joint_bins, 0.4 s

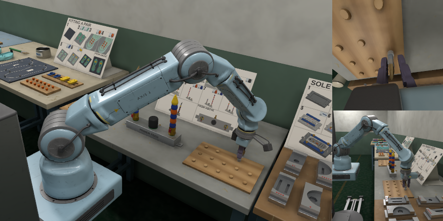R joints 44 54 11 80 -26 55 -134, 539 -377 42, 0 0 -100, 100 -1 0, 21. Torso joints 508. Base. Camera -341 -562 662, 76 45 -47, 54 -84 7

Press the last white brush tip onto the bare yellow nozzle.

128 128 128 127 128 129 128 53 128 128 128 128
